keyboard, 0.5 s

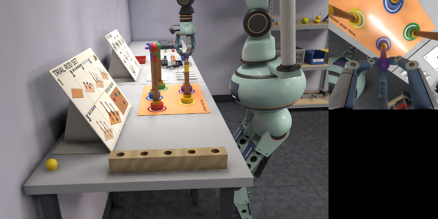R 97 245 1391, 0 100 -1, -18 1 98, 23, tips 0 -19 145, 17 10 145, -17 9 145. Base. Camera 433, -1 35 94, 100 4 0

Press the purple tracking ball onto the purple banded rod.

> r5 z10 thumb 0 -29 14 index 35 19 23 middle -35 19 23
